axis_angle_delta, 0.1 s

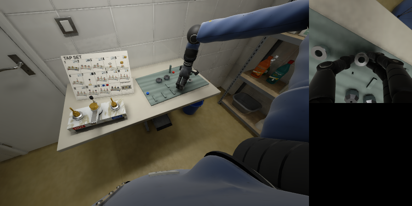R 686 -416 35, -2 3 -100, -57 82 3, 31, tips 0 -27 177, 15 27 178, -15 27 178. Base. Camera 130 -29 590, 62 -18 -77, -28 -96 0

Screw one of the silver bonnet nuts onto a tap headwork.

position: -0.1 0.7 1.4; gripper: 1.6; thumb: 0.0 2.1 -0.8; index: 0.0 -1.6 -0.6; middle: 0.0 -1.6 -0.6
